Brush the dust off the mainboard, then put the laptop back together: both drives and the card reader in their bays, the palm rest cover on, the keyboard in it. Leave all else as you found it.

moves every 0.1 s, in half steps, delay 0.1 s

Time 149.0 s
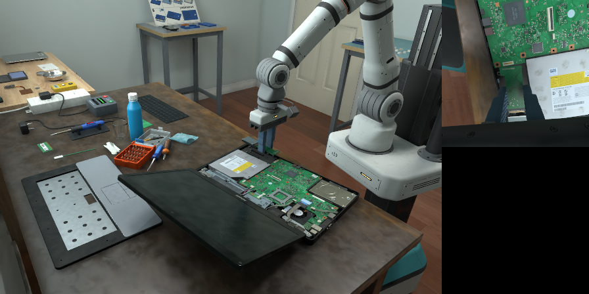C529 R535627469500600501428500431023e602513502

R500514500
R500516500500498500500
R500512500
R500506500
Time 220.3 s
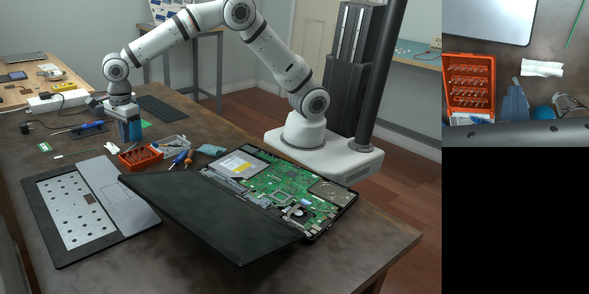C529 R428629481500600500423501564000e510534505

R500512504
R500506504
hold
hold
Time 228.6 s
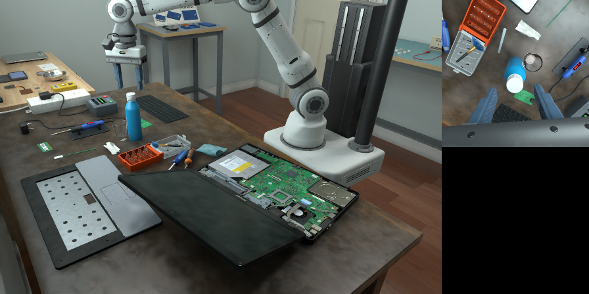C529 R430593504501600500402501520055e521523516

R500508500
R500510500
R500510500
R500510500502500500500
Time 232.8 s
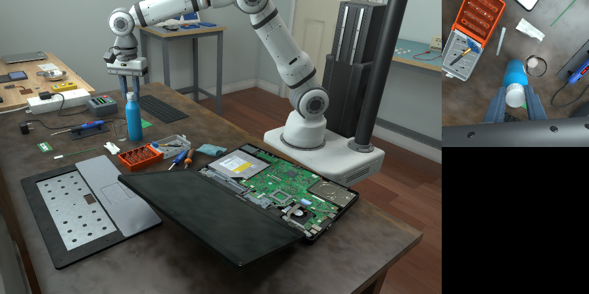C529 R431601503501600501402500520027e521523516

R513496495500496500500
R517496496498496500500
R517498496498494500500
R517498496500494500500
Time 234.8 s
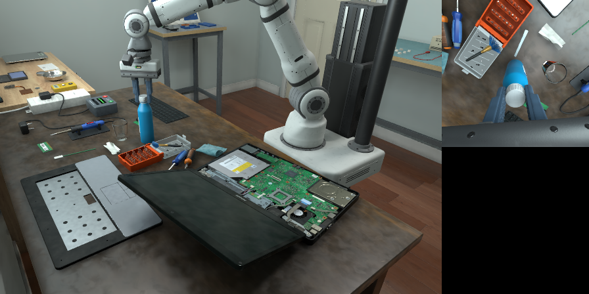C529 R441602499500600500400500508027e529518515

R500500500500498500519
hold
hold
hold
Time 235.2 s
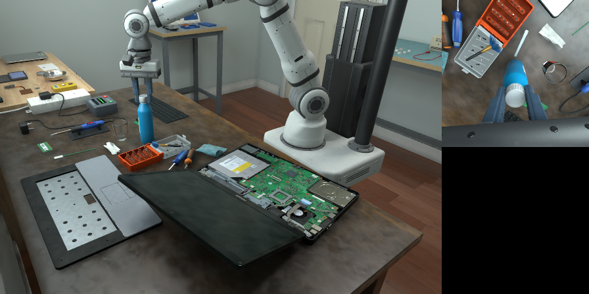C529 R441602499500600500400500507037e529518515

hold
hold
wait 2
R500496500
R500488500
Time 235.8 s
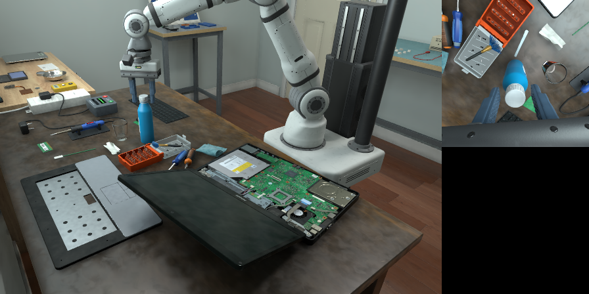C529 R441601499500600500400500507046e529518515

R500478500
R500470500
R501466494500498500500
R498466484500496500500
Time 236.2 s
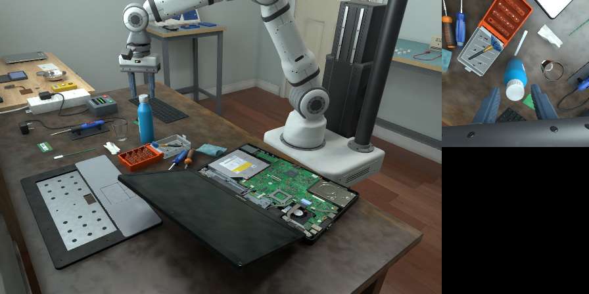C529 R441596499500600500400500507046e530517515

R493474467500490500500
R489484453500484500540
R487494436500480500540
R486502426500476500540
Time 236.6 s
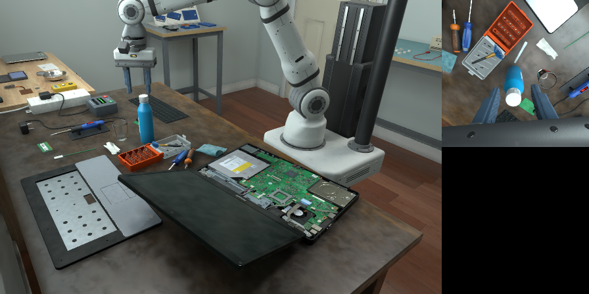C529 R439592489500600500400500496047e528519511

R484508420500474500540
R484512420498474500540
R488516422498476500537
R492522425500478500500
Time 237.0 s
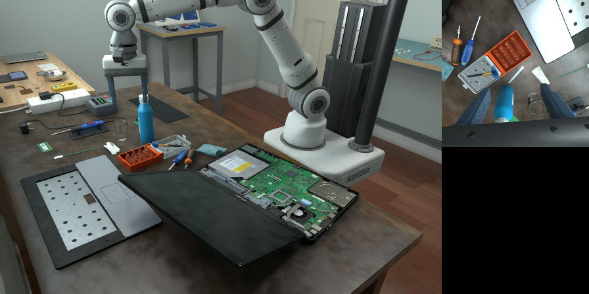C529 R436594472500600500403500477083e522524503

R492530429500480500500
R489538430498480500500
R489540430498480500500
R491540431500480500500
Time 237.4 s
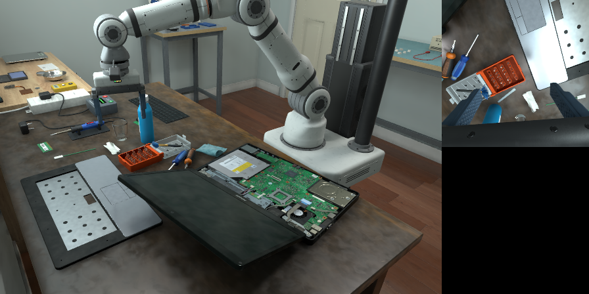C529 R434602456501600500407501462102e517531495

R495538431500480502500
R496538429500480502500
R496538427498482500500
R493540431498482500500
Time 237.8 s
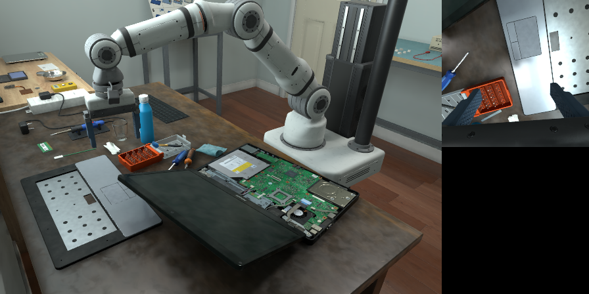C529 R432610441500600500414500449102e512539486

R494540441500484500500
R499540454500488500500
R499542470500492500500
R500538484
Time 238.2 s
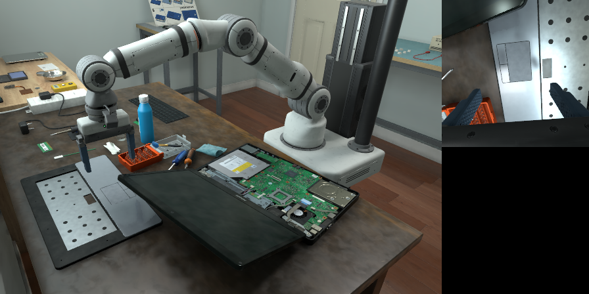C529 R432619430501600501419501441102e509547480

R499534492498498502500
R502530498
R502522500
R500512500
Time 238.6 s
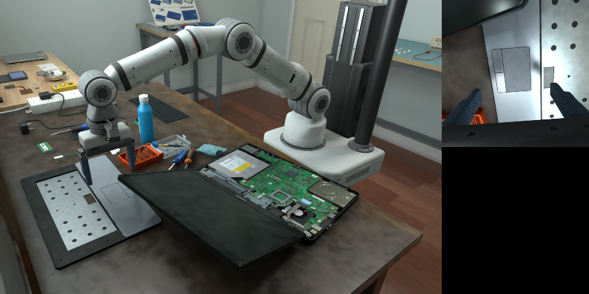C529 R432626429500600500420500440102e508548479

R500506500
hold
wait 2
R500502502
R500506502
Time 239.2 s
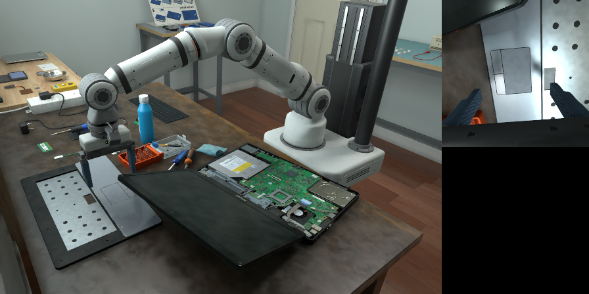C529 R432627429500600500420500440102e508548479

R500510502
R502510500
R502510500
R500510500
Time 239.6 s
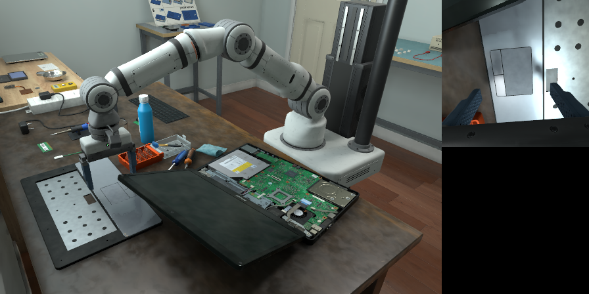C529 R432629430500600500420500440102e508549479

R500512500
R500512500
R502510500
R502510502
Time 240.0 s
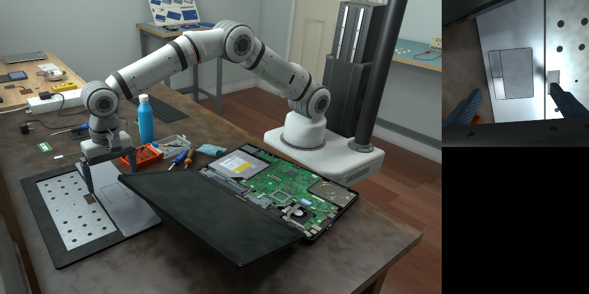C529 R432632430500600500420500440102e508549479

R500510500
R500510500
R500510500
R500510500
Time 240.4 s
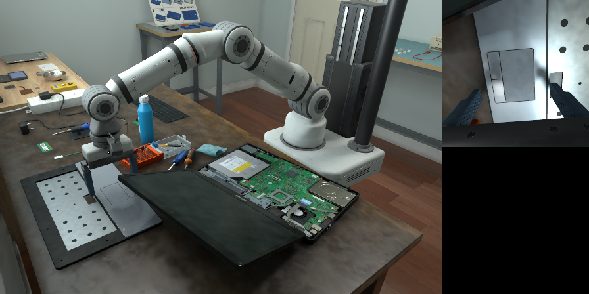C529 R432634430500600500420500440102e507550478

R500510500
R500508500
R500504500
R500504500
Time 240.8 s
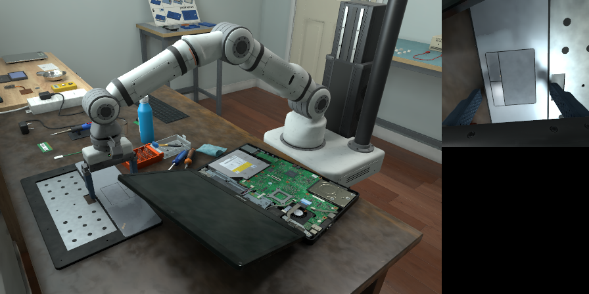C529 R432636430500600500420500440102e507551478

hold
hold
hold
R500500500
hold
R500502498
hold
hold
R500500500
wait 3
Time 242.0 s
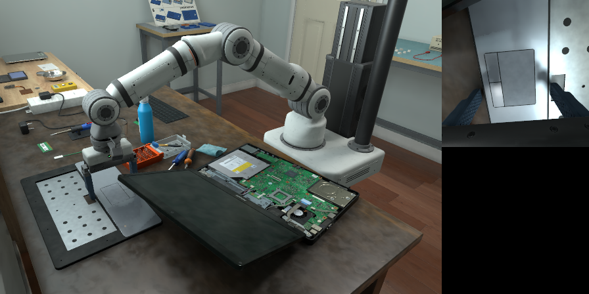C529 R432636429500600500420500440102e507551478

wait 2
R500500500500500500460
R500500502502500500460
R500500502502500498460
R500500500500500498460
R502500500500500500490
R502500500500500500490
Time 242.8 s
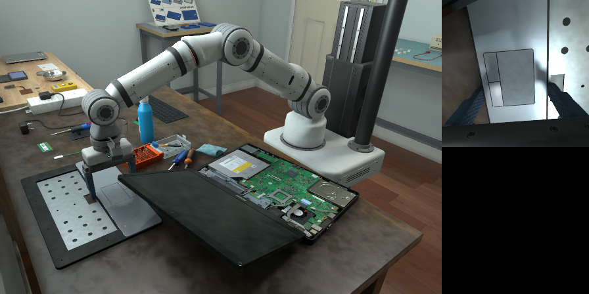C529 R432636430500600500420500440096e507551478

R500500500500500498490
hold
hold
hold
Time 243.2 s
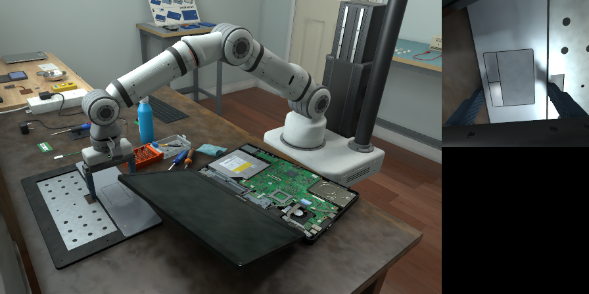C529 R432636429500600500420500440096e507551478

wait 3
R502500500
hold
R502498500
R502496500
R500494500
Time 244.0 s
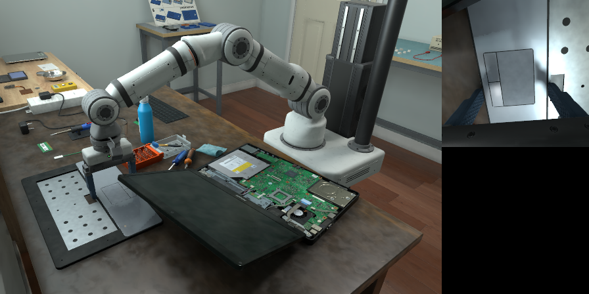C529 R432636429500600500420500440096e507551478

R500492500
R500490500
R502486502
R500484502
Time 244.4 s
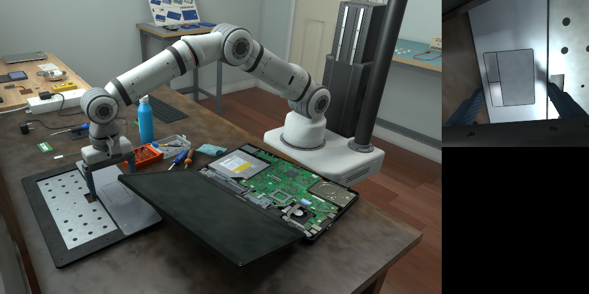C529 R432634430501600501420501440096e507551478

R500484500500500502500
R500486498
R500488498
R500490500
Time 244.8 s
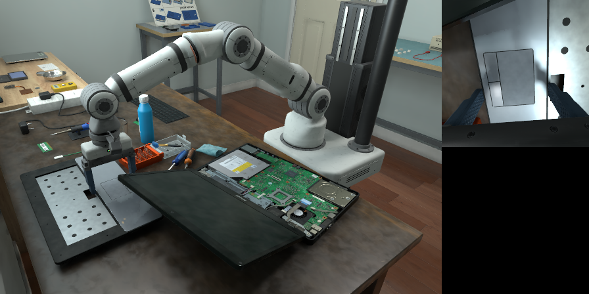C529 R432632429500600501420501440096e507550478

R500492500
hold
hold
hold
R498498504
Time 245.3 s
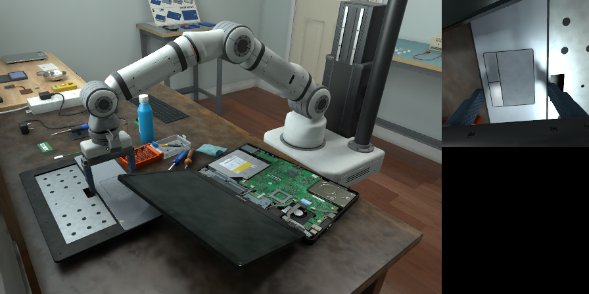C529 R432631429500600501420501440096e508550478

R493496507
R489496513
R486496519
R481496524
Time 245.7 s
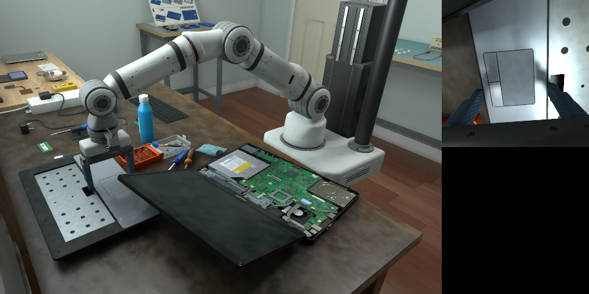C529 R430631431500600501420501440096e506550479

R479496528
R479496530
R481496530
R481494530
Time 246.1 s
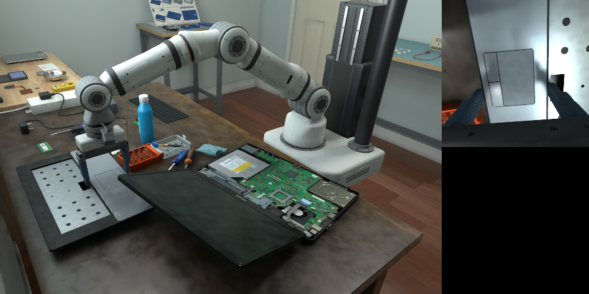C529 R426630437500600501420501440096e504551482

R481496530
R479496530
R477494530
R477494530
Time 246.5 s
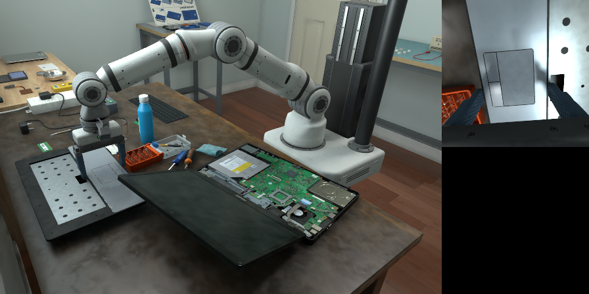C529 R421630444500600501420501440096e502552485

R479494528
R479494530
R479494528
R481490524
